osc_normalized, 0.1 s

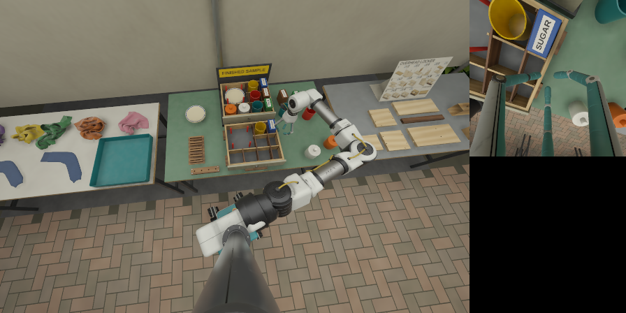R 392 -562 152, 0 -1 -100, -44 -90 0, 31, tips 0 -23 198, 19 11 198, -18 11 198. Base. Camera 44 -37 1081, 32 -15 -93, -44 -90 -1

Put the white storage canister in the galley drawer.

[-0.119, -0.092, 0.000, 0.000, 0.000, 0.000, 0.54, 0.000, 0.000, 0.000, 0.000, 0.000, 0.000, 0.000, 0.000, 0.000, 0.000, 0.000, 0.000]
